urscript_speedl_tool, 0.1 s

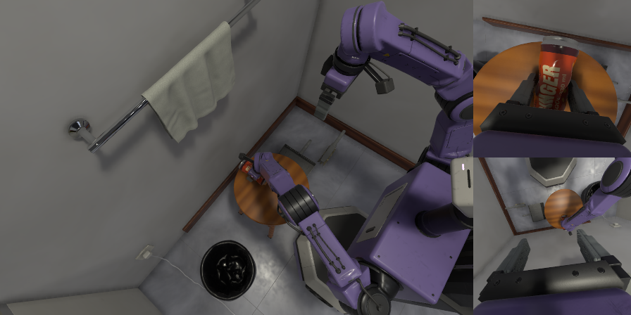R 208 553 399, 0 100 0, -63 0 -78, 94. L 19 1152 432, -17 97 15, 64 0 76, 63. Camera 1642, -5 91 41, 100 6 0

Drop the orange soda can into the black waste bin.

speedl(in_tool([0.000, 0.000, 0.000, 0.00, 0.00, 0.00]), a=5) # right
rq_move(0) # right
speedl(in_tool([-0.001, 0.000, 0.004, 0.00, 0.00, 0.00]), a=5) # left
rq_move(92) # left
